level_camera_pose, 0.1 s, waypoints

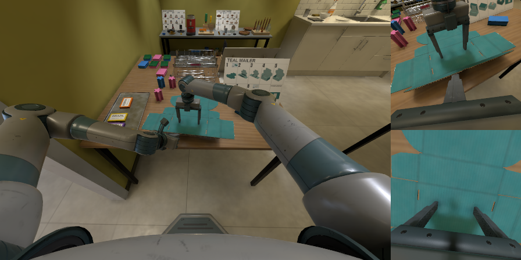R -39 604 576, 0 100 0, 99 0 -12, 112. L -100 564 427, 27 71 66, 92 0 -38, 0. Base. Head 0 50. Camera 1399, 0 77 64, 100 0 0
R490651394500600500599500488112 L475641357527571566592500462000 B500500500 E500500

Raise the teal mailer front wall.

R490653394500600500599500488112 L475638363527570566592500462000 B500501500 E501500
